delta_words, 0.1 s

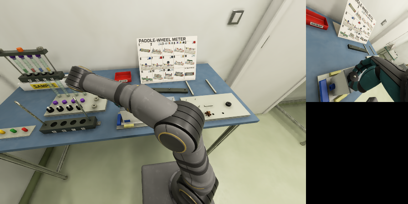R -143 391 357, -1 100 0, 78 1 63, 22, tips 11 22 104, 20 57 105, 6 56 105. Base. Head -7 47. Camera 529, 0 73 68, 100 0 0

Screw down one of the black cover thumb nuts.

R left 1 away 1 cw 13 tipright 1 close 15t505519494i499492498m500491496 B500500500
